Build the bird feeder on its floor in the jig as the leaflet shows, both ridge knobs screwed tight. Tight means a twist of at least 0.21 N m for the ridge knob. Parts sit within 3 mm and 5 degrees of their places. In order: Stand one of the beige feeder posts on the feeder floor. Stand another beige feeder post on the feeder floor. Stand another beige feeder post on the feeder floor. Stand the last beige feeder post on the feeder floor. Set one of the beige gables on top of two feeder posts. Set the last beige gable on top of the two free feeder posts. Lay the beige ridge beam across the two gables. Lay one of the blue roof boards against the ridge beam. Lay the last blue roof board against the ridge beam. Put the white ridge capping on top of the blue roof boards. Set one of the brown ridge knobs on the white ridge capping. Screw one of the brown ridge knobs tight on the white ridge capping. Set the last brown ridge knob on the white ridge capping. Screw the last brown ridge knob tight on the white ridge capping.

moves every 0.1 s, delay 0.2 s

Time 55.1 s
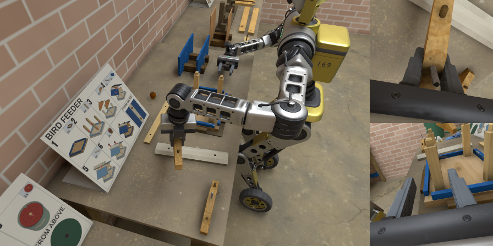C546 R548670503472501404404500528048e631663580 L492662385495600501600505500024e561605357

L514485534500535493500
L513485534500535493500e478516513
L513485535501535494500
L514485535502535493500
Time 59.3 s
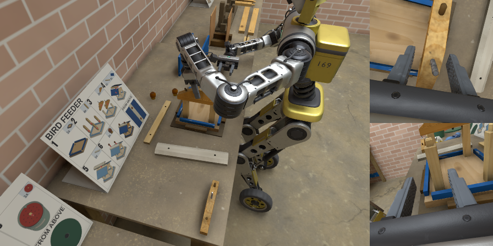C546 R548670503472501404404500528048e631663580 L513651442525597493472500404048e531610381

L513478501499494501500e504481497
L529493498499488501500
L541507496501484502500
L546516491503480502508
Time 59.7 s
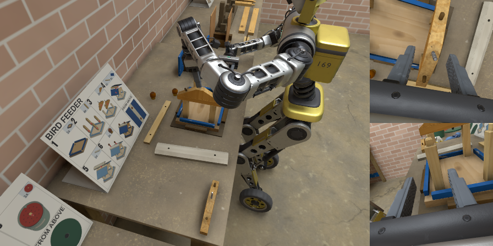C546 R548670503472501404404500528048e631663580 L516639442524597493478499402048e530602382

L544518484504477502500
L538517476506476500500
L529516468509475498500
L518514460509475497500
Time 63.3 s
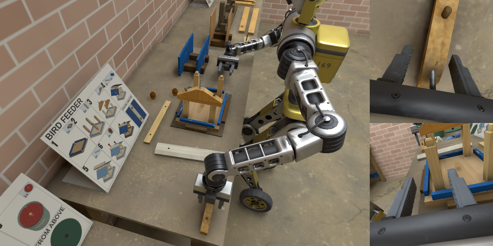C546 R548670503472501404404500528048e631663581 L519689341500600500596500470056e587611351

L501500500500500499460
L500500500500500500460
L499500500500500500462
hold
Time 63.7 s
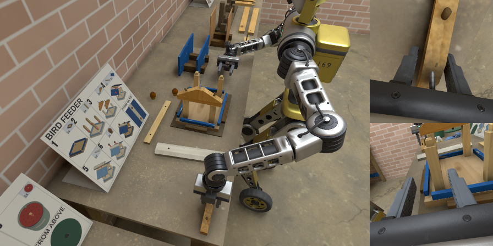C546 R548670503472501404404500528048e631663580 L520690341500600500596500470025e587611351

L500499500
L500495500
L500489500
L500481500
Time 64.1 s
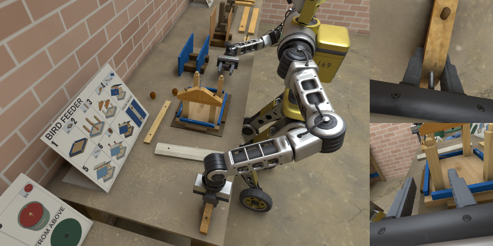C546 R548670503472501404404500528048e631663580 L519690341500600500596500470024e587611351

L500477500
L501484500
hold
hold
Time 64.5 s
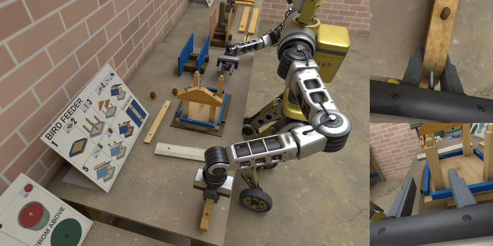C546 R548670503472501404404500528048e631663580 L519682341500600500596500470024e589610351

hold
L500495513500502502500
L501490527501505504500e512501500
L502485537502507505500e516502500
L502481542502507505500e514504501
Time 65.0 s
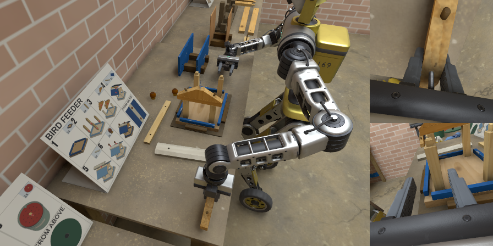C546 R548670503472501404404500528048e631663580 L519680343499600500595501469024e590610351

L502478545502507505500
L501475547502507505500
L501473547502507505500
L500471547502506504500e498502499
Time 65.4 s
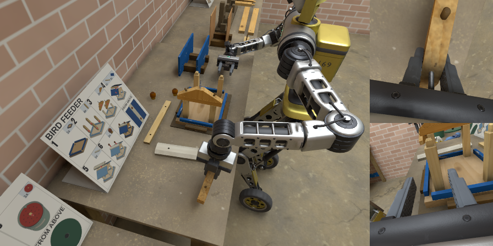C546 R548670503472501404404500528048e631662580 L520672361491600503591509459024e596611351

L500470546502505503500e490502499
L500470546502505503500e486502499
L500470546502505503500e478501500
L499470546501505502500e470499500
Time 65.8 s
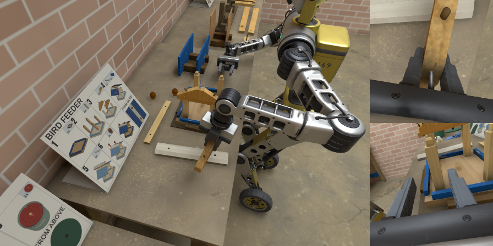C546 R548670503472501404404500528048e631663580 L521660382485599506586516452024e595611351

L500470546500510502500e464498502
L500470546498515503500
L500470546497517503500
L499471546497518502500
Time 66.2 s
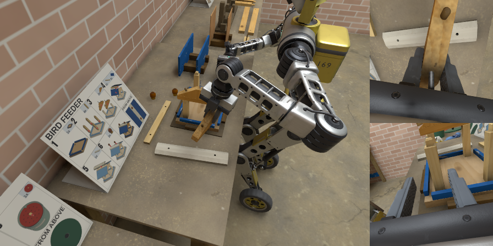C546 R548670503472501404404500528048e631663580 L520648400482598508581520445024e583611351

L499471546497518501500
L499472546497518501500
L500473547497517500500
L500473547496517500500e450479538
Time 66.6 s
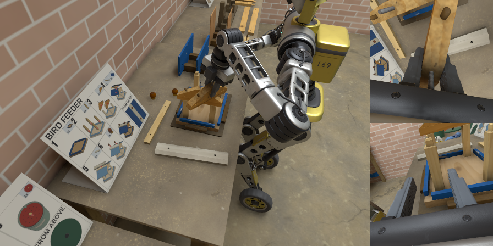C546 R548670503472501404404500528048e631663580 L520633422481598509561519423024e560607358

L500475548496517500500
L501477550496517499500e462474546
L501481551496518498500e471469547
L501484551496519497500e481464545
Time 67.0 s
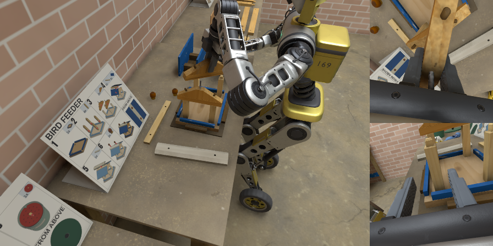C546 R548670503472501404404500528048e631663580 L520621443483598508538514409024e537598374

L502491551496520496500e485469547
L504500551496522496500e485481549
L505514549496524496500
L506527543497525496500
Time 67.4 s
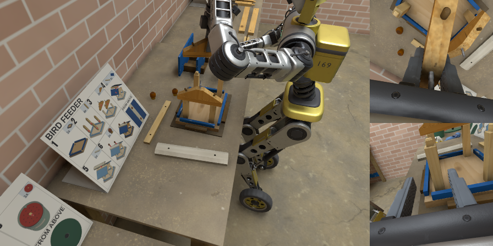C546 R548670503472501404404500528048e631663580 L521615466490599504511505401024e527584396

L507538532498520496500
L507544520499514497500
L507544510500507498500
L507540504500501498500
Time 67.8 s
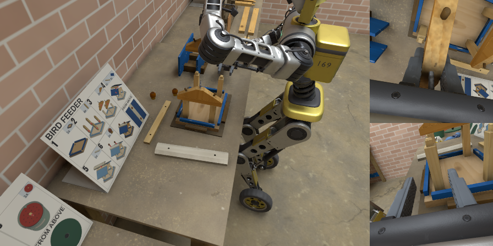C546 R548670503472501404404500528048e631663580 L524625485497600501477500403024e521586414

L506534501e497514500
L505530499e498511497
L503523499e499508500
L501516500e499507500
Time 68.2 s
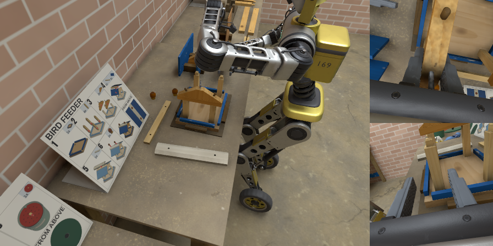C546 R548670503472501404404500528048e631663580 L526643488500600500471500404024e518594416

L500509500
hold
hold
hold
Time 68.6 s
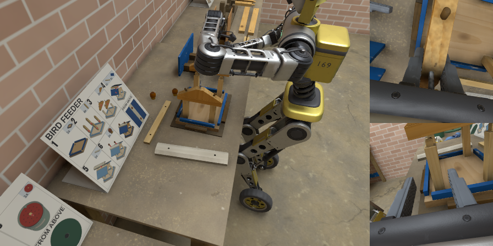C546 R548670503472501404404500528048e631663580 L527651487500600500471500404024e518598416

L500500499
L501501499499499500500
L501502499
L500503500500500500500
L500504500
